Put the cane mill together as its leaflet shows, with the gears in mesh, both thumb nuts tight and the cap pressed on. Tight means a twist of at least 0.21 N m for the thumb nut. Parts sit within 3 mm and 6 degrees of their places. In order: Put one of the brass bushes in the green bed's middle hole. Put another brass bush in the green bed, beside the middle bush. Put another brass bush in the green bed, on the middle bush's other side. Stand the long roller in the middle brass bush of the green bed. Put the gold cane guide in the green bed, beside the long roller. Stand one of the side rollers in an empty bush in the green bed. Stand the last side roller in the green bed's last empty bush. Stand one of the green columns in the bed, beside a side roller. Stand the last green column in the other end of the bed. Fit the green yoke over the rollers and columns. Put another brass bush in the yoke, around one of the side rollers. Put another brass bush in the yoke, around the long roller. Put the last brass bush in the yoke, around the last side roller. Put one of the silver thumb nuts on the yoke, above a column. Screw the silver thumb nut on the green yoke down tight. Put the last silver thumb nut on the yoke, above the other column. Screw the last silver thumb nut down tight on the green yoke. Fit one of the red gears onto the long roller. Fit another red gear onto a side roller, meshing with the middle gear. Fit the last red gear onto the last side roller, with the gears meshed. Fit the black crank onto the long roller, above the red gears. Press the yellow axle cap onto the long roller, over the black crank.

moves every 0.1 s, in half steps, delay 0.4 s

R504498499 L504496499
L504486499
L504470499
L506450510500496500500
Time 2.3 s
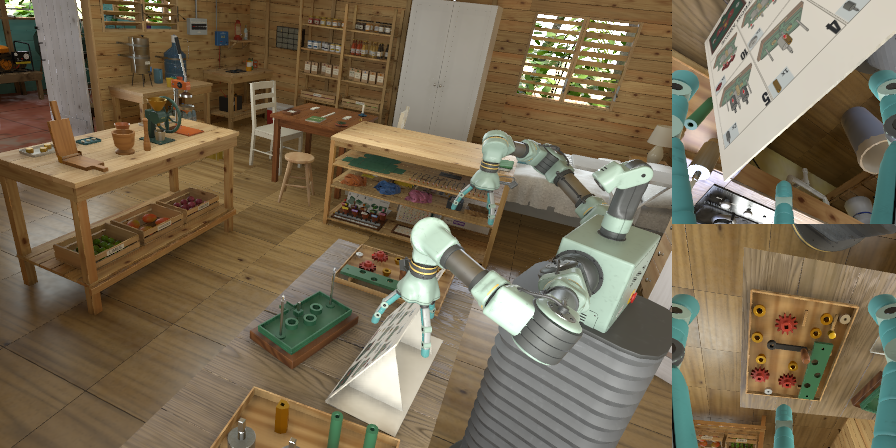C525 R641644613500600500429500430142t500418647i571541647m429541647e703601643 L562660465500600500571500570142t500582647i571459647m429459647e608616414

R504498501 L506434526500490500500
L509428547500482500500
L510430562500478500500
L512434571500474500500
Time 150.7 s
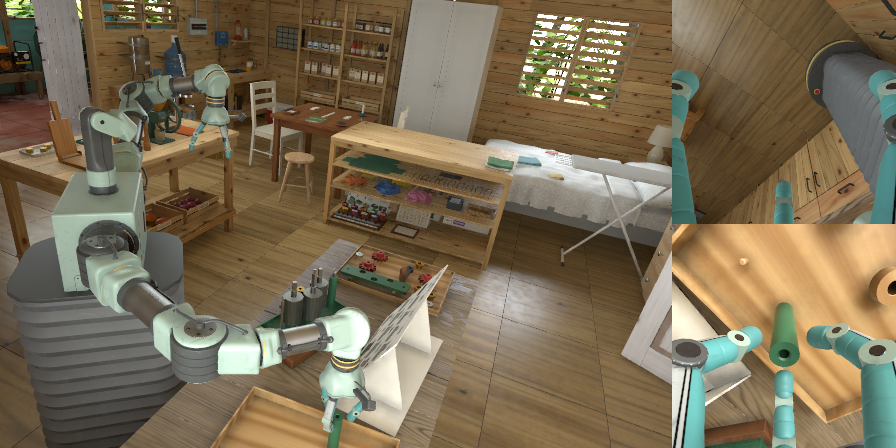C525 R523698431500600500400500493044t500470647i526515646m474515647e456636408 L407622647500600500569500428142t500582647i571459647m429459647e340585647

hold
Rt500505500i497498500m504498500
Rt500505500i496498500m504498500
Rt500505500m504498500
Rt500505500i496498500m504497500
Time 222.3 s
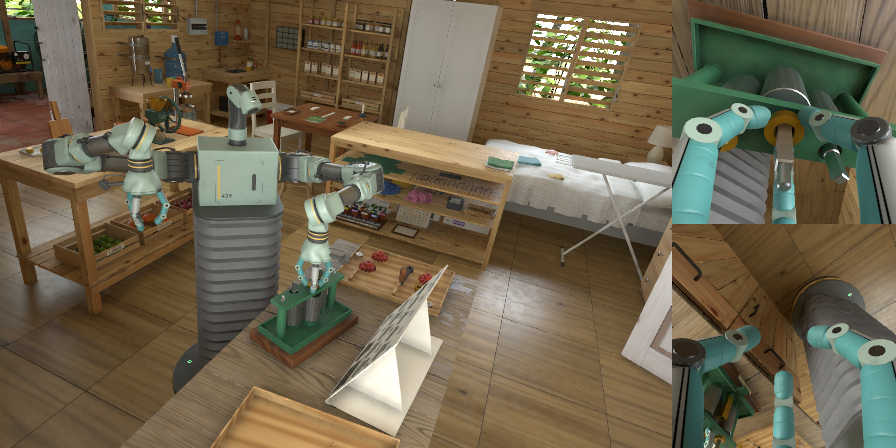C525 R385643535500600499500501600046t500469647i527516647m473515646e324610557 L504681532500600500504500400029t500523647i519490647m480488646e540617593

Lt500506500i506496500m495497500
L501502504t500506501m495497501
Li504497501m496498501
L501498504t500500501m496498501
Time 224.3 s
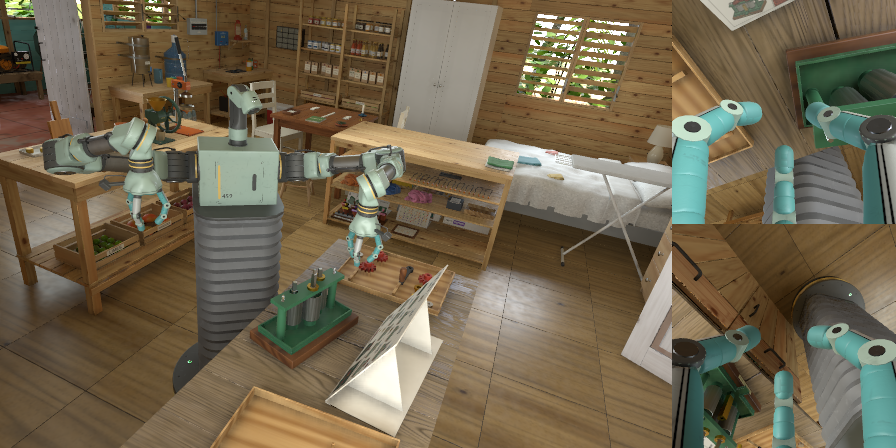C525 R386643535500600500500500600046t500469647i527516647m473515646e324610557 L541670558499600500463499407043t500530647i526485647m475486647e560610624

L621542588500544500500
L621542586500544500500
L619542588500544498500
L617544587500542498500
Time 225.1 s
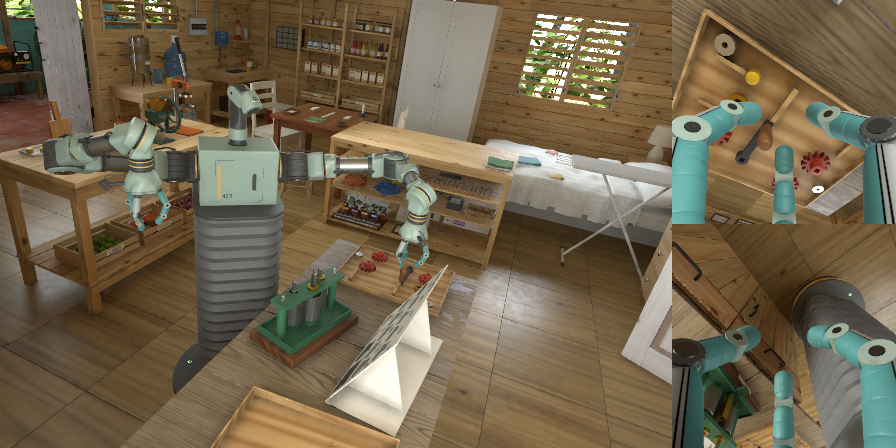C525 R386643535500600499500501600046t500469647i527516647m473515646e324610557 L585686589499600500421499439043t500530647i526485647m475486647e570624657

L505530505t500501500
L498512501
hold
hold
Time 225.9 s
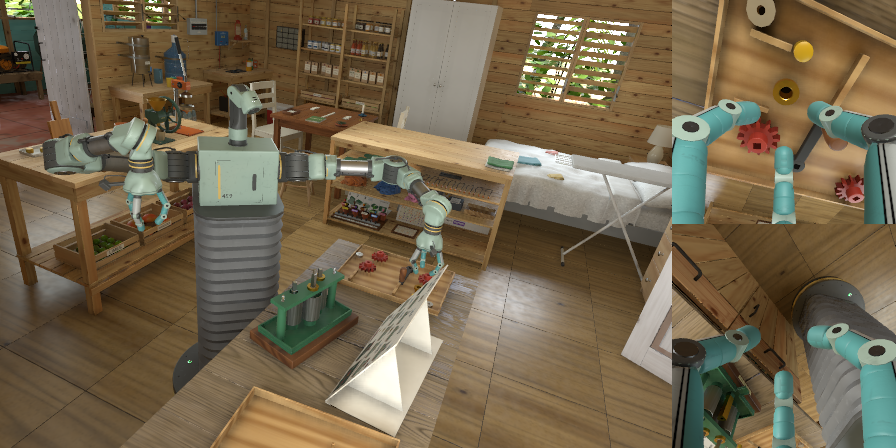C525 R386643535500600500500500600046t500469647i527516647m473515646e324610557 L601699600500600500411500455046t500531647i527484647m474485647e570630664

L494494499
hold
hold
hold
L496512501
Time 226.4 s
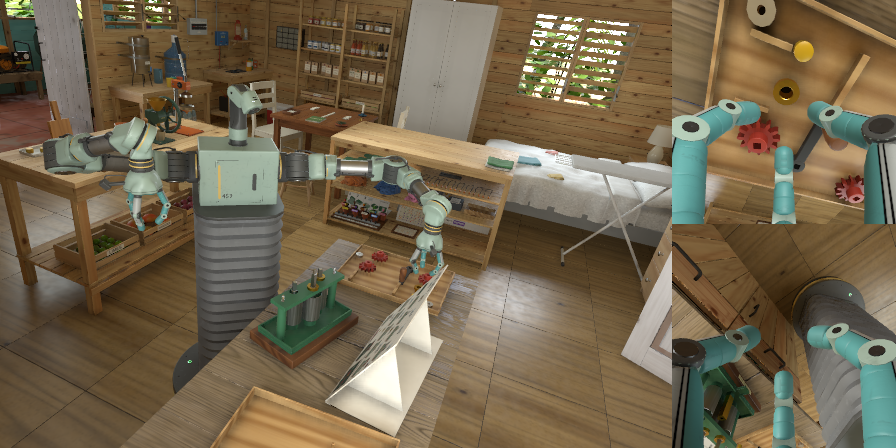C525 R386643535500600499500501600046t500469647i527516647m473515646e324610557 L601699600500600500411500455046t500531647i527484647m474485647e570630663

L492530498
L490554498
L488568497
L492568500
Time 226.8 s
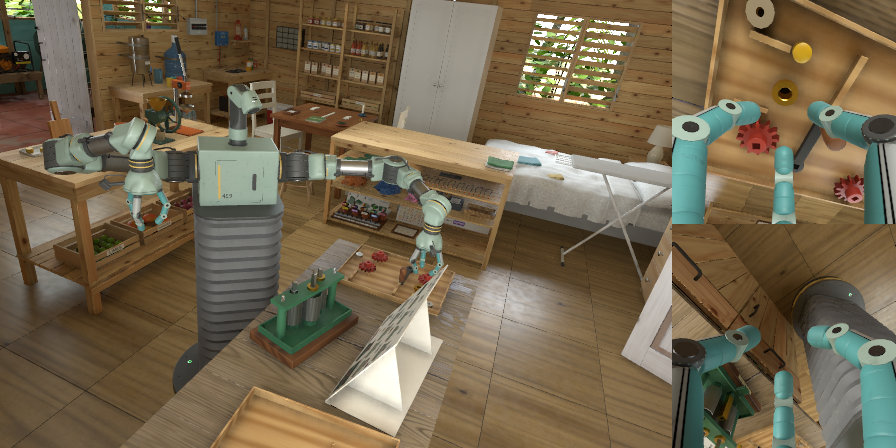C525 R386643535500600499500501600046t500469647i527516647m473515646e324610557 L601700600500600500411500455046t500531647i527484647m474485647e570630663

L494558501
L498542501
L497530503
L497516503
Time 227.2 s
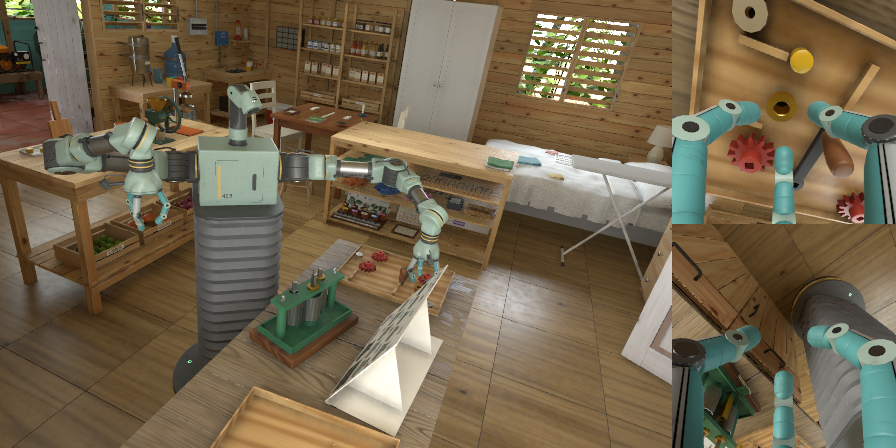C525 R386643535500600499500501600046t500469647i527516647m473515646e324610557 L600710599500600501411500455046t500531647i527484647m474485647e571632662

hold
hold
hold
L501496502
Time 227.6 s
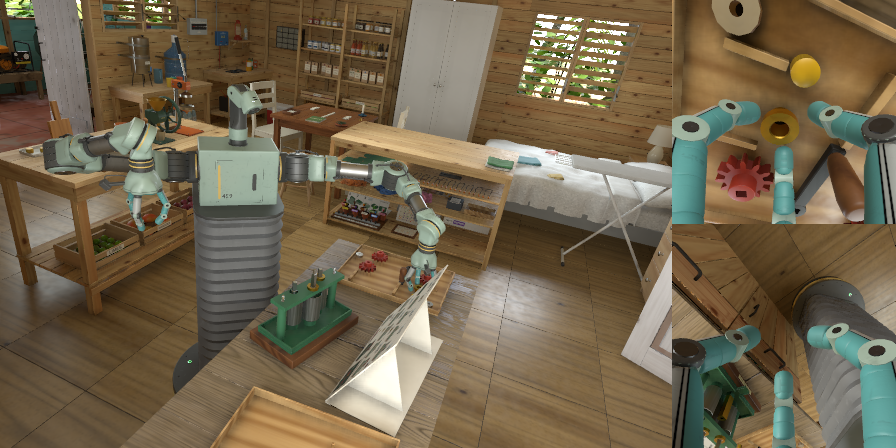C525 R386643535500600499500501600046t500469647i527516647m473515646e324610557 L600718599500600500411500455046t500531647i527484647m474485647e571635660

L505496503t500495500i496503500m504502500
L505496503t500494500m505503500
Lt500494500i495503500
Lt500494500i495503500m505503500
Lt500494500i495503500m505503500
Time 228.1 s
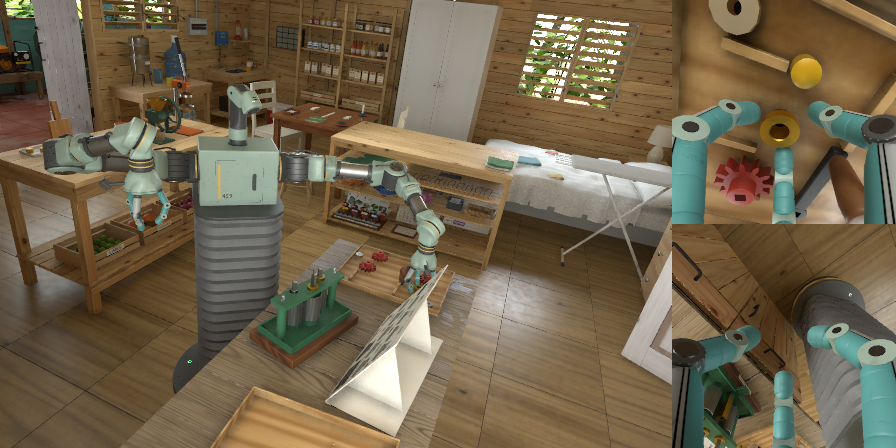C525 R386643535500600499500501600046t500469647i527516647m473515646e324610557 L600718599500600500411500455045t500531647i527484647m474485647e571635660

Lt500494500i495503500m505503500
Lt500496498i495503498m505503498
Lt500490495i488507493m512507493
Lt500485492i480511489m519512489
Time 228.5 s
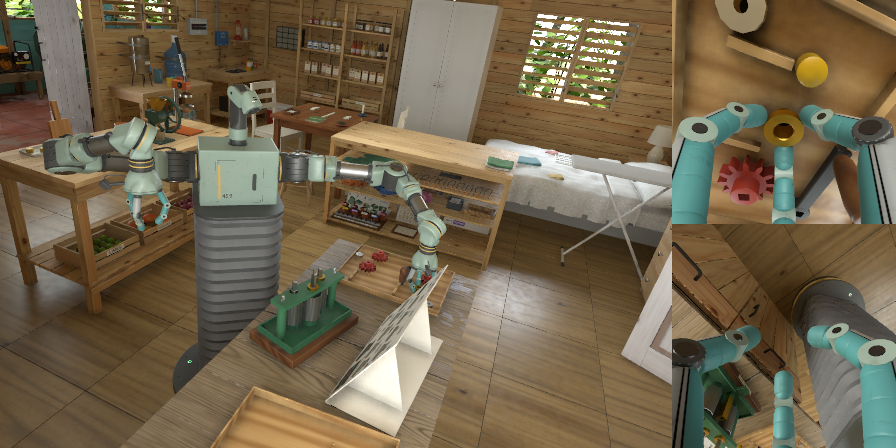C525 R386643535500600499500501600046t500469647i527516647m473515646e324610557 L601718600500600500411500455031t500523647i521488647m480488647e571635659

Lt500483492i479512488m520512488
hold
hold
L498492501
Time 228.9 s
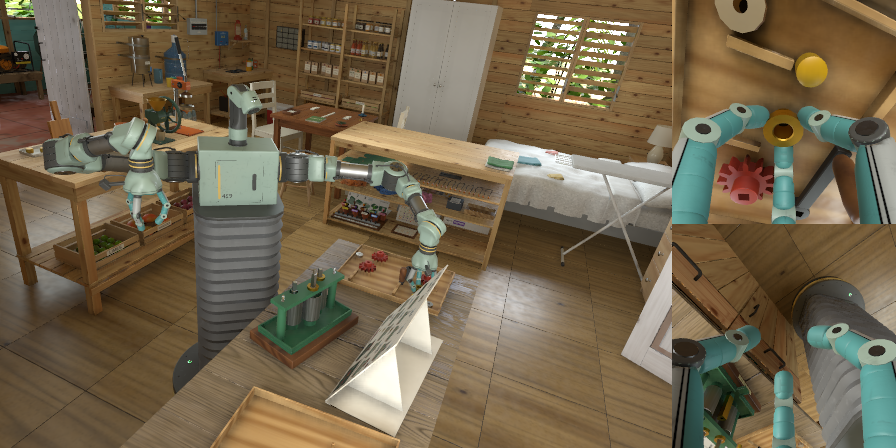C525 R386643535500600499500501600046t500469647i527516647m473515646e324610557 L601718600500600500411500455028t500521647i520489646m481489647e571635659

L498476501
L494456499
L473438483
L448432469500502500500
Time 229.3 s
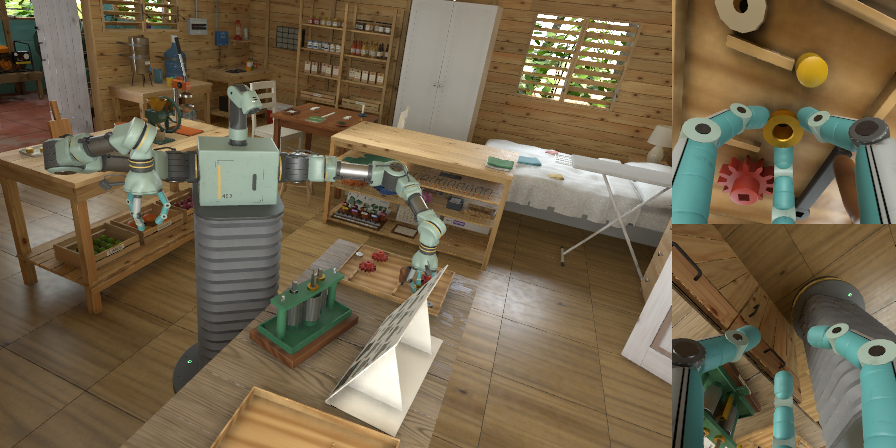C525 R386643535500600499500501600046t500469647i527516647m473515646e324610557 L601719600500600500411500455027t500521646i519489646m482489646e571635659

L417430450500504500500
L396432436
L384430425500504500500
L379430420e493458433
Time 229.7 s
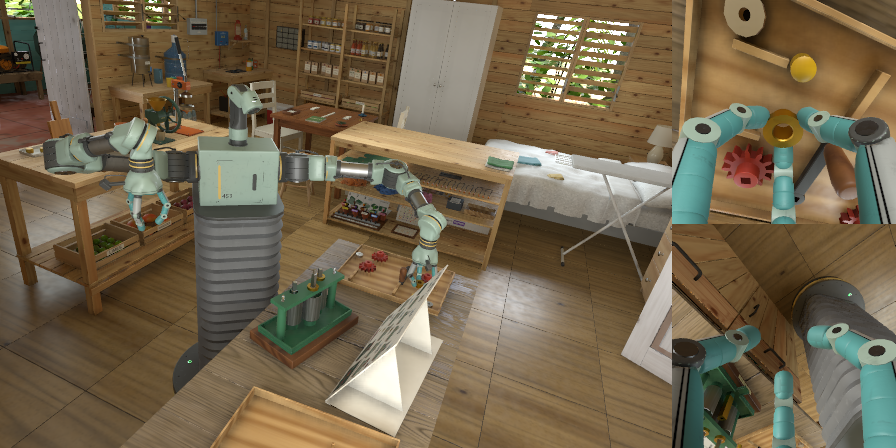C525 R386643535500600499500501600046t500469647i527516647m473515646e324610557 L598711598500600500411500455027t500521646i519489646m482489646e571634661

L381428423502504500500
L378428424500504500500
L380428426500504502500
L380430424500504502500
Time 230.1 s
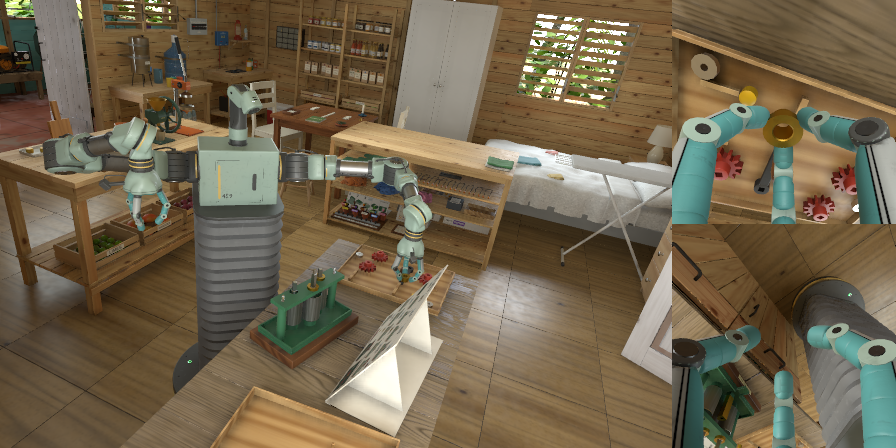C525 R386643535500600499500501600046t500469647i527516647m473515646e324610557 L581699586500600500410500457027t500521646i519489646m482489646e570630657

L384428425500504502500
L384428425500504500500
L384428423500504500500
L384430423500504500500
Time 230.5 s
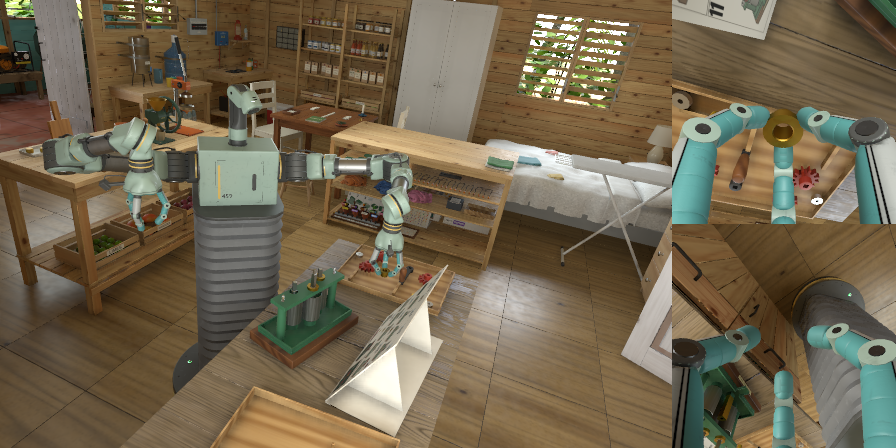C525 R386643535500600500500500600046t500469647i527516647m473515646e324610557 L557686570500600500408500460027t500521646i519489646m482489646e567620640

L380432424500504502500
L378432426500504502500
L378430426500504500500
L380428424498504500500
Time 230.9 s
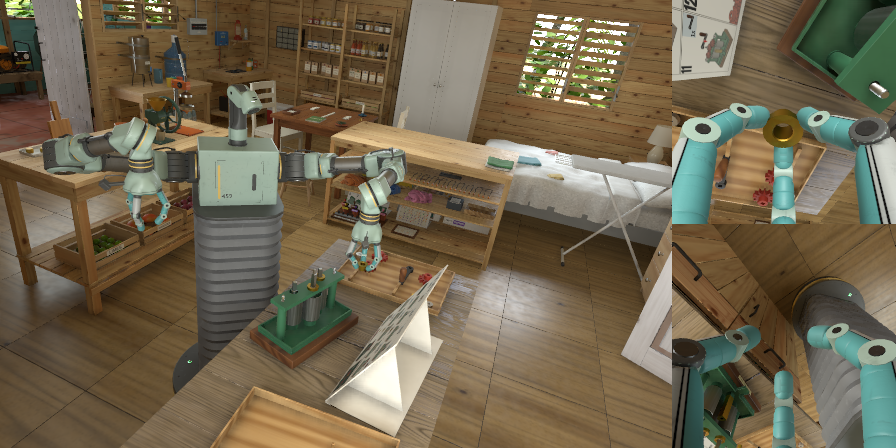C525 R386643535500600499500501600046t500469647i527516647m473515646e324610557 L539675558500600500408500462027t500521646i519489646m482489646e562613627

L376442424498504500500
L376466424498504501500
L383508431500504502500
L401540442
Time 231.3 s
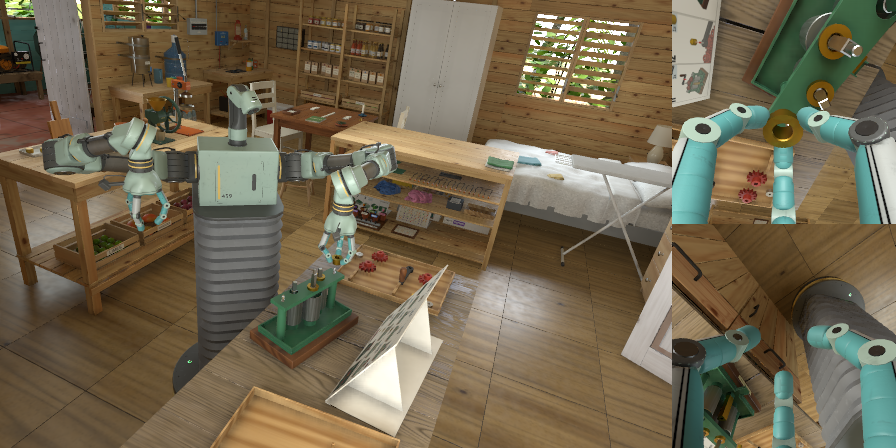C525 R386643535500600499500501600046t500469647i527516647m473515646e324610557 L517663544500600501407500464027t500521646i519489646m482489646e550605610

L435558462500502500500
L468552480i479511489m518512490
L493534496
hold
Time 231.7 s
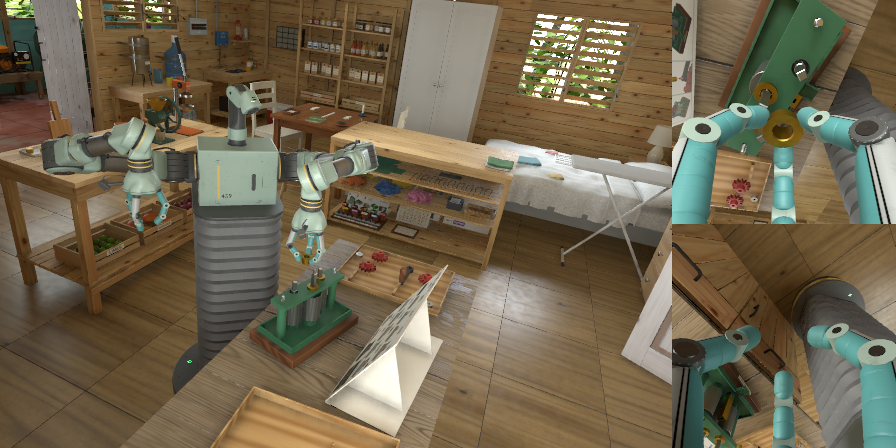C525 R385643535500600499500501600046t500469647i527516647m473515646e324610557 L495659530500600501406500466027t500521646i519489646m482489646e532601593

hold
hold
hold
hold
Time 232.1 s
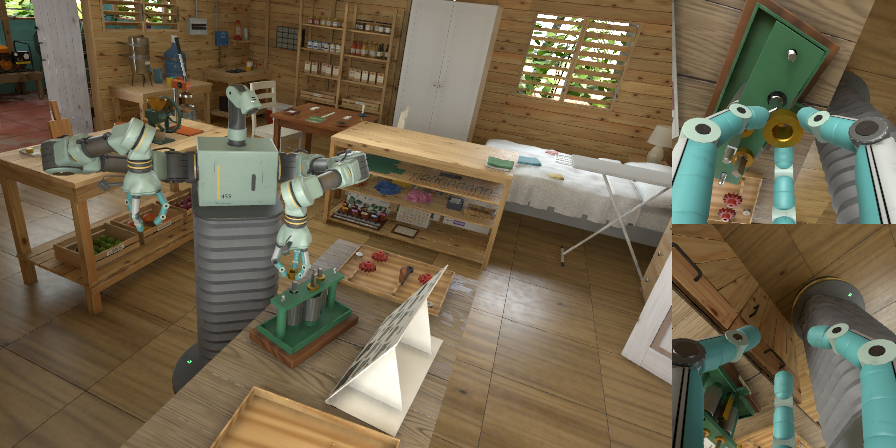C525 R385643535500600500500500600046t500469647i527516647m473515646e324610557 L489668526500600501406500467027t500521646i519489646m481489646e526606586

hold
L503498505
L505498505
L505498505
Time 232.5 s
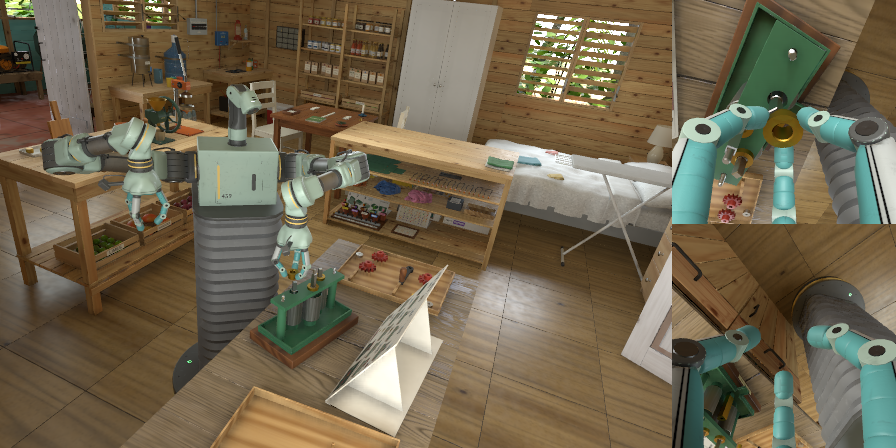C525 R385643535500600499500501600046t500469647i527516647m473515646e324610557 L489668526500600500406500467027t500521646i519489646m481489646e526607586

hold
hold
L507502504
L514506503
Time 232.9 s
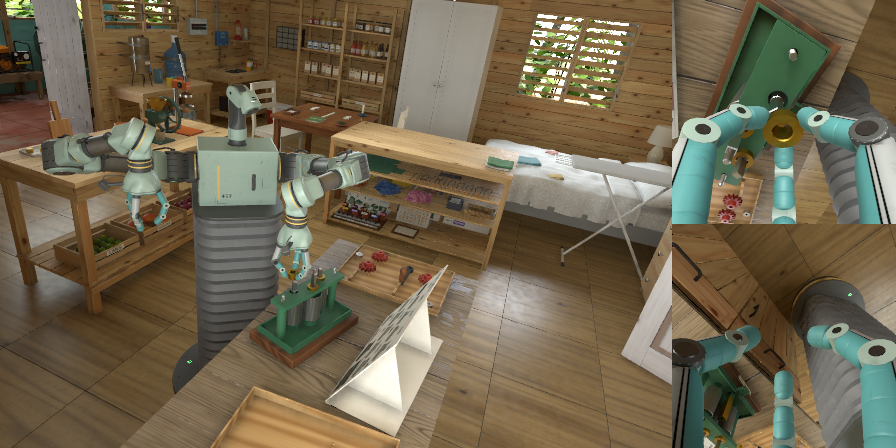C525 R385643535500600500500500600046t500469647i527516647m473515646e324610557 L489668526500600500406500467027t500521646i519489646m481489646e526607586

L514512501
L508512502
L503514503
L501512502
L501508502
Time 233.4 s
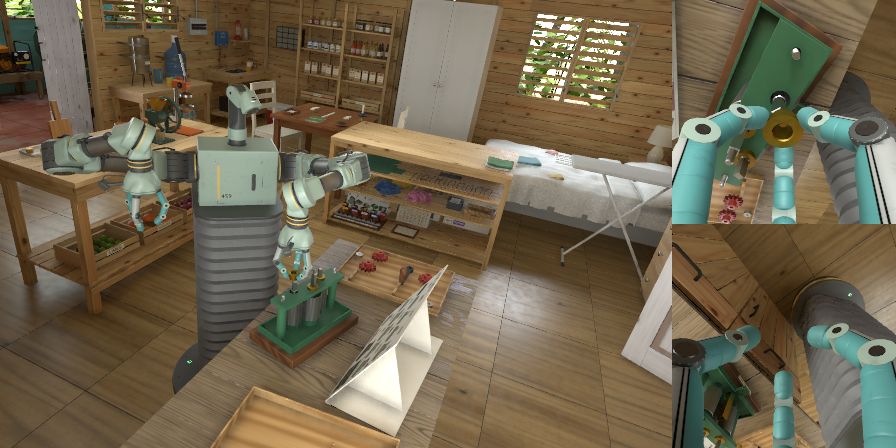C525 R385643535500600500500500600046t500469647i527516647m473515646e324610557 L490669526500600500406500467027t500521646i519489646m481489646e527607587

Li480512489m519511490
hold
hold
L501508502
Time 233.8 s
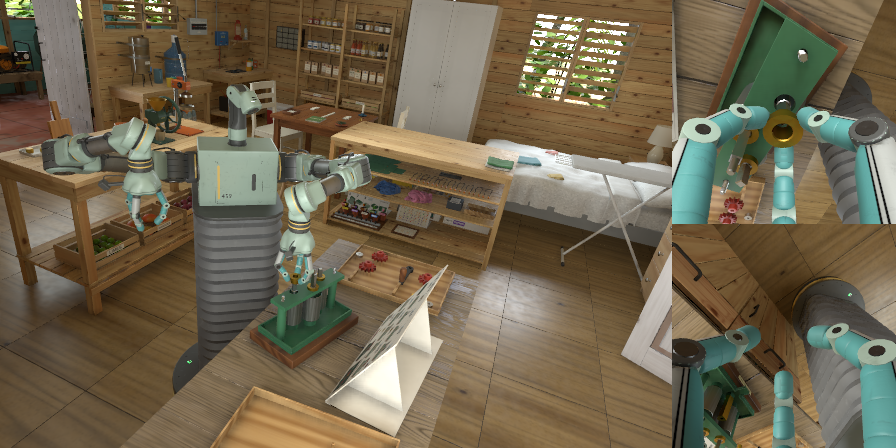C525 R385643535500600500500500600046t500469647i527516647m473515646e324610557 L491672526500600501406500467027t500521646i519489646m481489646e528609586

L499520504
L501530504
L501530504
L503522505
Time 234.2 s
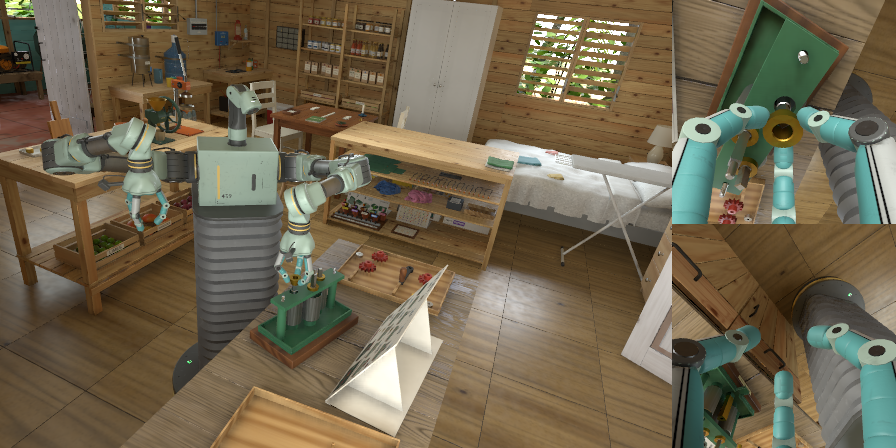C525 R385643535500600500500500600046t500469647i527516647m473515646e324610557 L491672526500600501406500467027t500521646i519489646m482489646e528609586

L501516504
L501512504
L501510504
L501506504
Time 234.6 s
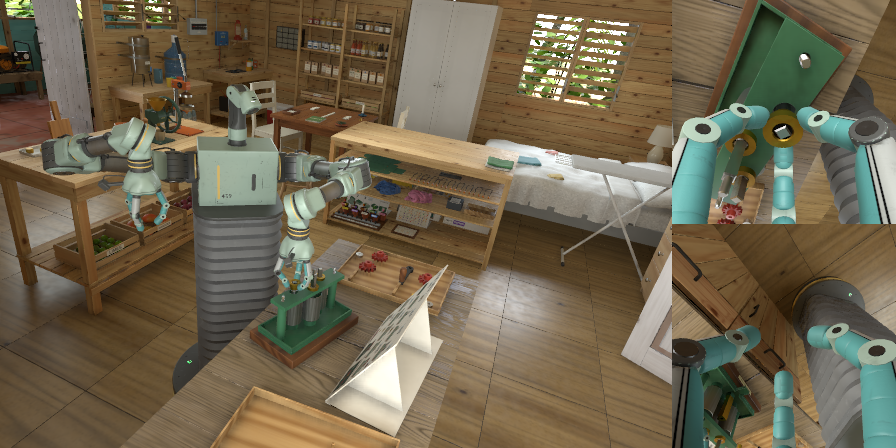C525 R385643535500600500500500600046t500469647i527516647m473515646e324610557 L491677526500600501406500467027t500521646i519489646m482489646e528612586

hold
L501504502
hold
hold
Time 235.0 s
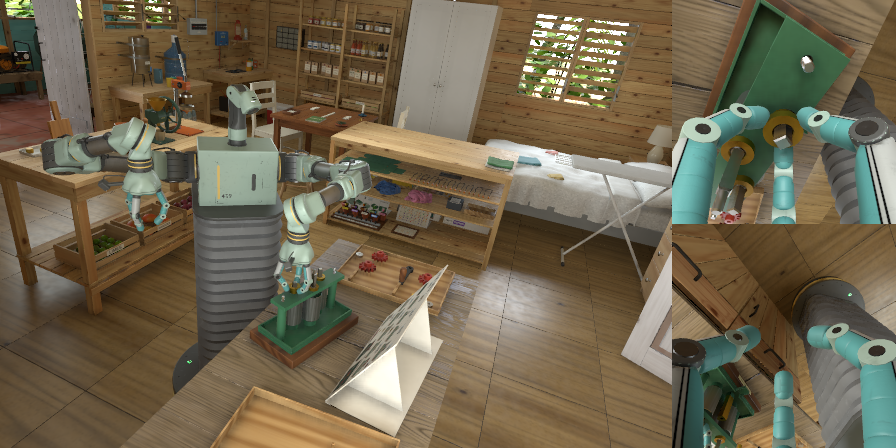C525 R385643535500600500500500600046t500469647i527516647m473515646e324610557 L491679526500600500406500467027t500521646i519489646m482489646e529614585

L501494504
L501486504
L501486504
L501488504
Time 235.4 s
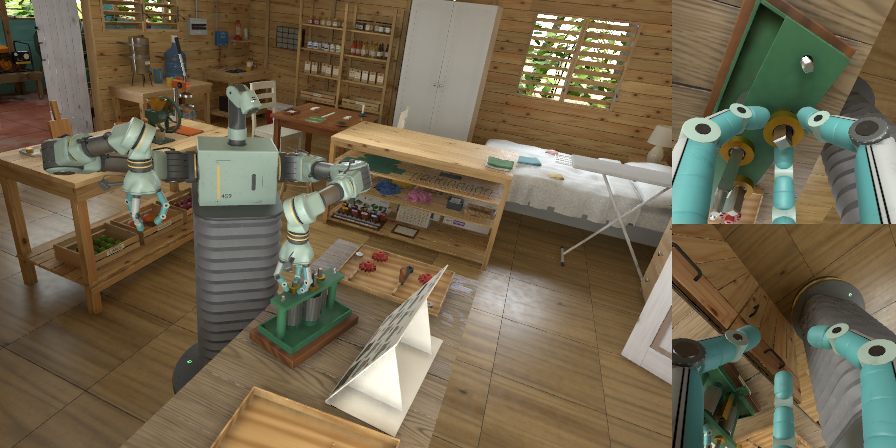C525 R385643535500600499500501600046t500469647i527516647m473515646e324610557 L491680526500600500406500467027t500521646i519489646m481489646e529614585

hold
hold
L499500504
L499502504
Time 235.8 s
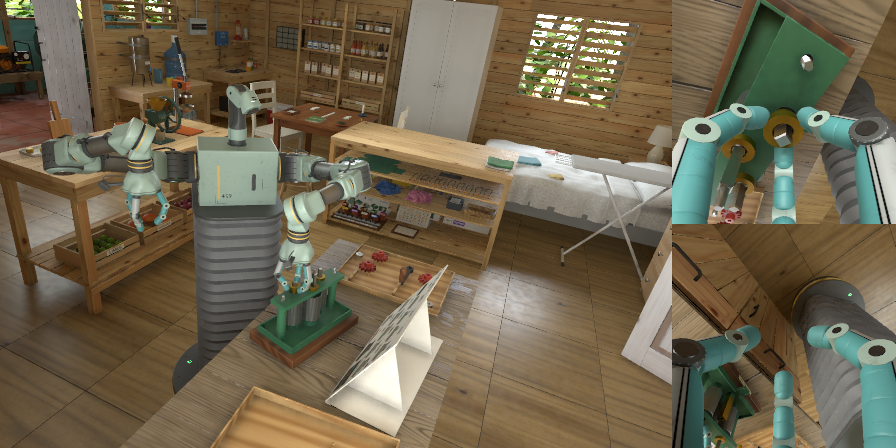C525 R385643535500600500500500600046t500469647i527516647m473515646e324610557 L491678526500600500406500467027t500521646i519489646m481489646e529613586

L500506502
L501508502
L501508502
L501508504
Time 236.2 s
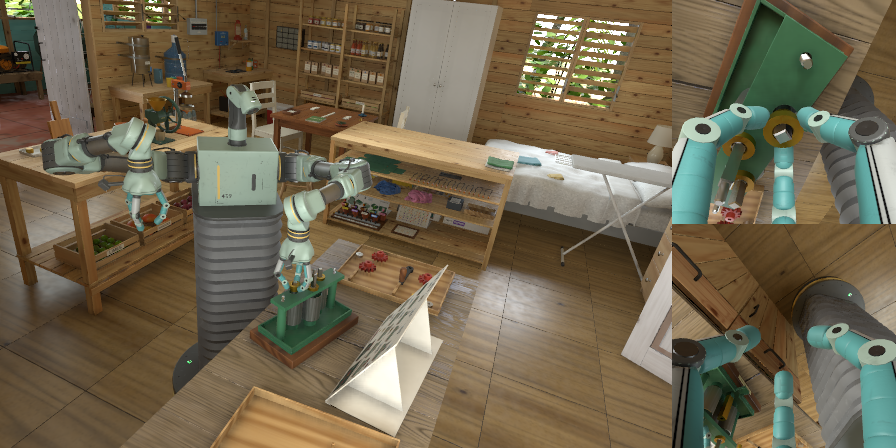C525 R385643535500600499500501600046t500469647i527516647m473515646e324610557 L491678526500600500406500467027t500521646i519489646m481489646e529613586

hold
hold
hold
hold
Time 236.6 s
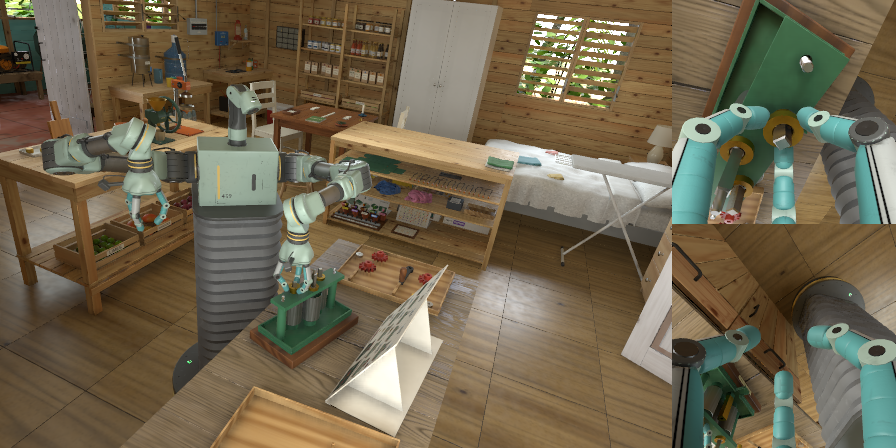C525 R385643535500600500500500600046t500469647i527516647m473515646e324610557 L491680526500600500406500467027t500521646i519489646m481489646e529614585

L501500502
L503502503t500488495i485509492m514509493
Lt500496498i495503498m505503498
Lt500501500i501500500m499500500
Lt500502500i502499500m498499500
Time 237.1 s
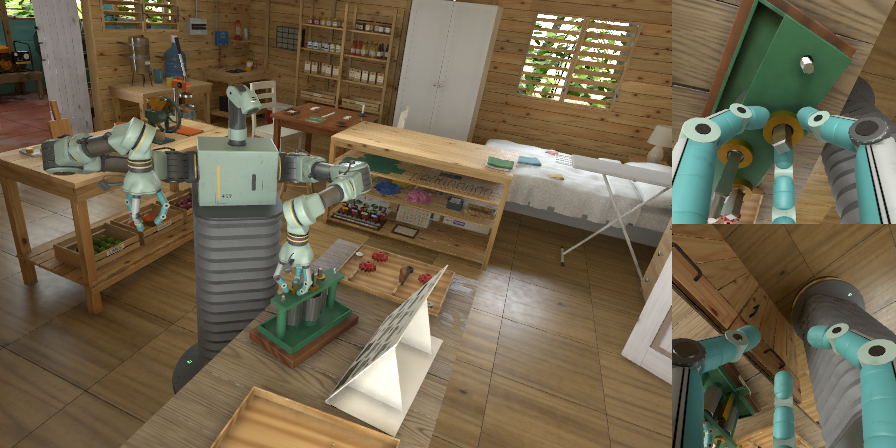C525 R385643535500600500500500600046t500469647i527516647m473515646e324610557 L491681526500600501406500467027t500521646i519489646m481489646e529614585

Lt500503500i502498500m498498500
L501502502t500504500i503498500m497498500
Lt500506500i505497500m495497500
Lt500506500i506497500m495497500
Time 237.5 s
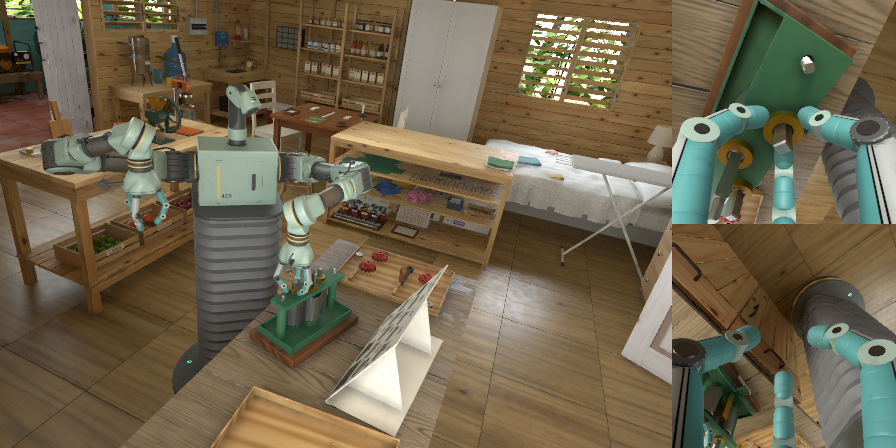C525 R385643535500600499500501600046t500469647i527516647m473515646e324610557 L491681526500600500406500467029t500522647i520489646m480489646e529615585

Lt500506501i506497501m495497501
Lm496497501
L501498502m497498501
L501482504t500497499i497502499m504502499
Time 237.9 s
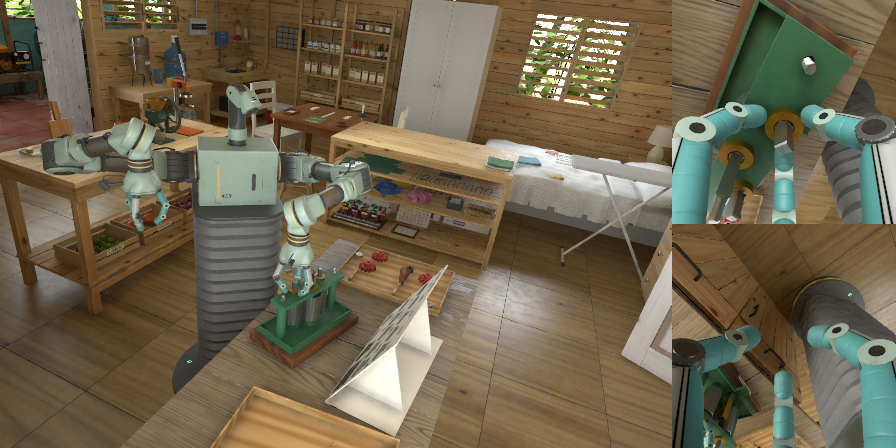C525 R385643535500600500500500600046t500469647i527516647m473515646e324610557 L491681526500600500406500467035t500526646i522487646m478487646e529615585

L503458505t500493498i491505497m509506497
L514426510500494500500t500489496i486508495m514508495
L535406518500486500500t500502501i502499501m497498501
L569398531498474500500m493496503
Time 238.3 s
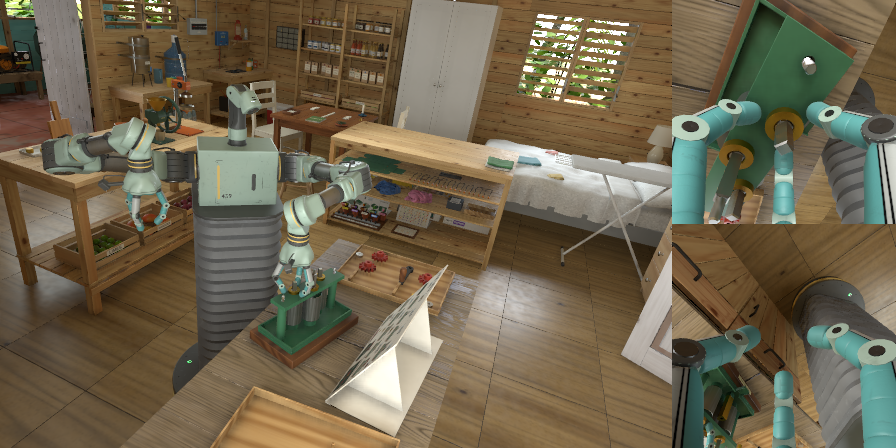C525 R385643535500600500500500600046t500469647i527516647m473515646e324610557 L491681526500600500406500467045t500530647i527485646m474485646e529615585

L602408545500462500500
L630444557500452500500
L643484565500446500500
L648518568500444500500
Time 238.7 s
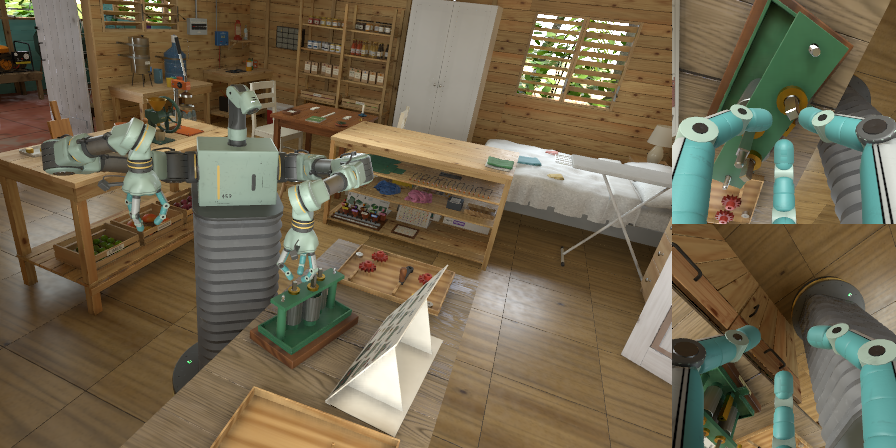C525 R385643535500600500500500600046t500469647i527516647m473515646e324610557 L496666528500600500408500460035t500527646i522488645m478487645e531606590

L646534569500444500500
L646542569502444500500
L646544571502444500500
L644548569500444500500
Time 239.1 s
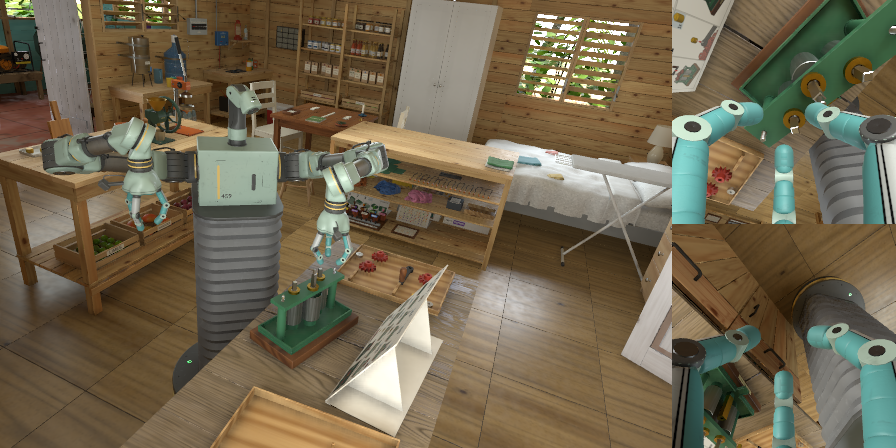C525 R385643535500600499500501600046t500469647i527516647m473515646e324610557 L517660537500600500423500437041t500529647i525486646m475486647e541602601

L642550568500444498500
L641550566500444498500
L641548564500444498500
L640548562500446500500
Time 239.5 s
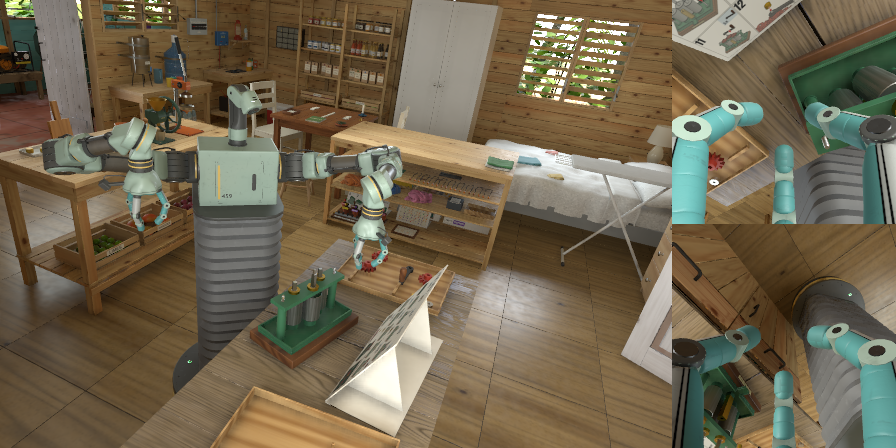C525 R386643535500600500500500600046t500469647i527516647m473515646e324610557 L544667549499600500449500414041t500529647i525486646m475486647e556608617

L638550559500446498500
L636558559500446498500
L632566558500448498500
L626572557500452498500
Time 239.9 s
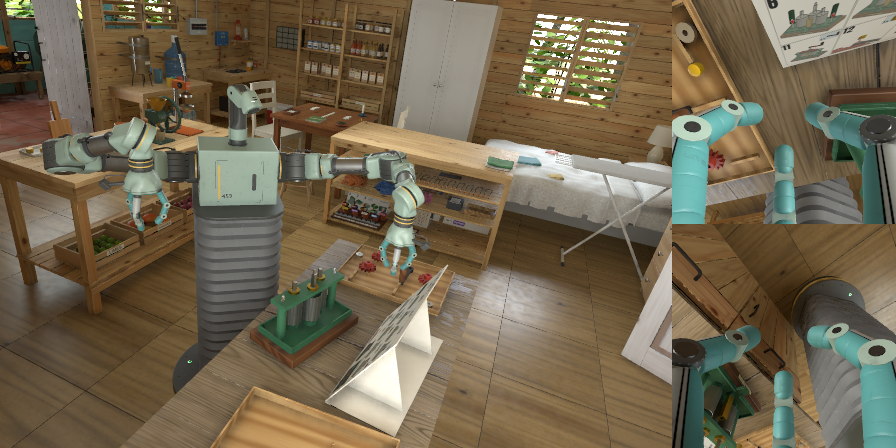C525 R386643535500600499500501600046t500469647i527516647m473515646e324610557 L570677560499600500482500402041t500529647i525486646m475486647e564616630

L611572551500458498500t500499500m501500500
L577564539500470498500i500500501m500500499
L540554522499482498500m499500500
L512532509m499500500
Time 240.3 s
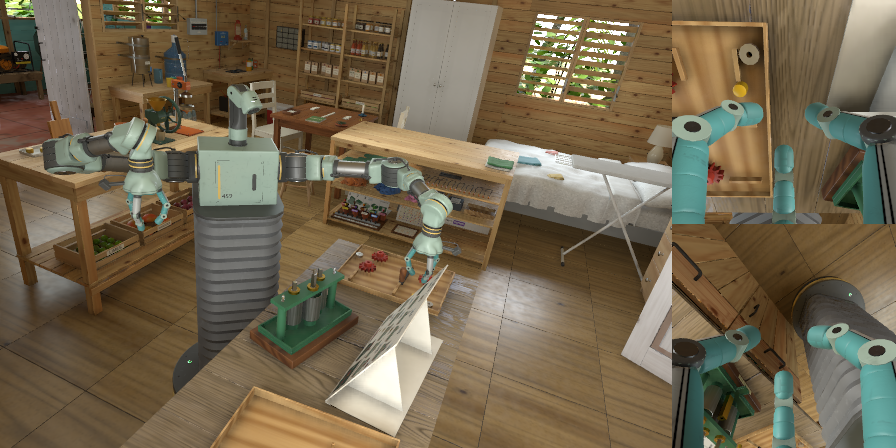C525 R386643535500600499500501600046t500469647i527516647m473515646e324610557 L595688571499600500515500401041t500529647i525486646m475486647e567623636

Lt500501500i499500500
hold
hold
L496496501
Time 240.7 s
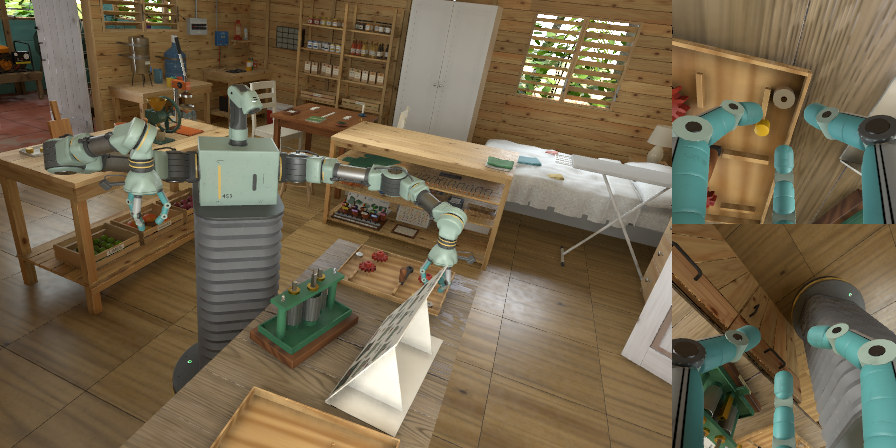C525 R386643535500600499500501600046t500469647i527516647m473515646e324610557 L608700577499600500533500406041t500528647i525486647m475486646e567631634

L494500501500498500500
L487510493500488500500
L479524485500476500500
L470542472500464500500
L464554469500456500500i501500500
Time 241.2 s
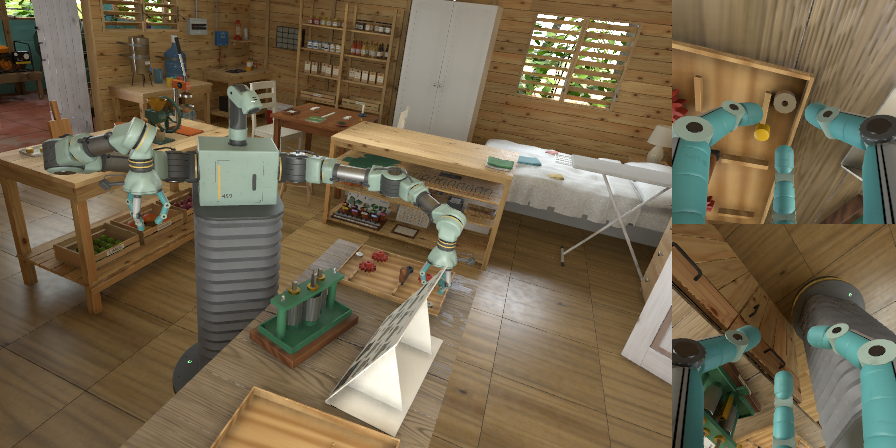C525 R386643535500600499500501600046t500469647i527516647m473515646e324610557 L608701577500600500533500406041t500529647i525485647m475486646e567632634

L471556475500466500500
L482550490
L492538500
L497528505
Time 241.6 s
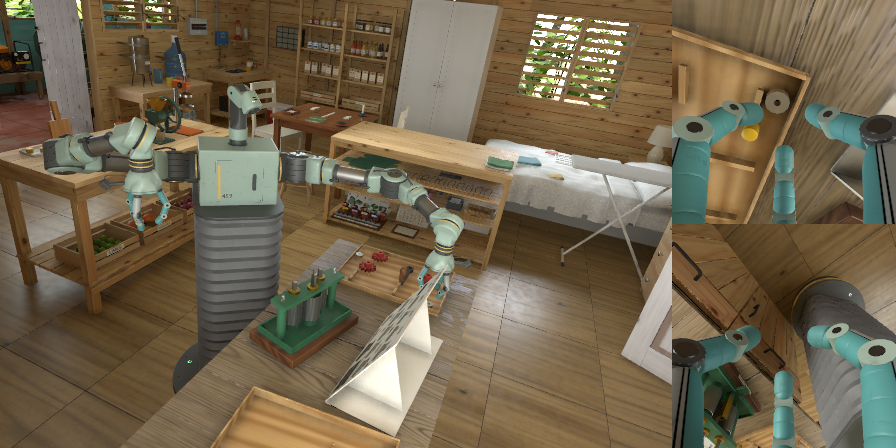C525 R386643535500600499500501600046t500469647i527516647m473515646e324610557 L606705574500600500545500410041t500529647i525485647m475486646e567634633

L493514504
L485504505
L479502503
L479502503
